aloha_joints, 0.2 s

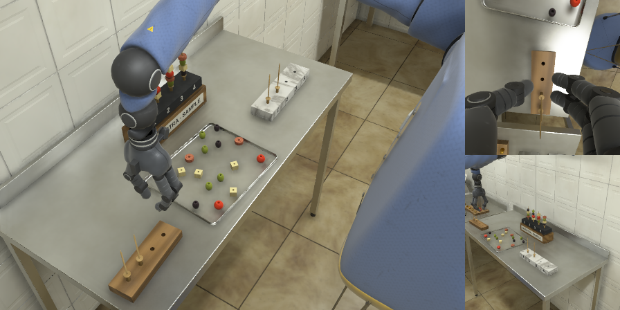R joints 102 3 -110 104 -69 7 4, 623 165 190, -1 -1 -100, -99 -11 1, 26, tips 0 -25 177, 15 23 178, -15 24 178. Torso joints 856. Base. Camera 46 667 1070, 41 -58 -71, -82 -58 0
[1.777, 0.057, -1.927, 1.823, -1.196, 0.119, 0.066, 0.17, 0.000, -0.025, 0.177, 0.015, 0.023, 0.178, -0.015, 0.024, 0.178, 0.856, 0.000, 0.000, 0.000]

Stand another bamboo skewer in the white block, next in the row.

[1.767, -0.028, -1.908, 1.752, -1.201, 0.130, 0.085, 0.17, 0.000, -0.025, 0.177, 0.015, 0.023, 0.178, -0.015, 0.024, 0.178, 0.856, 0.000, 0.000, 0.000]
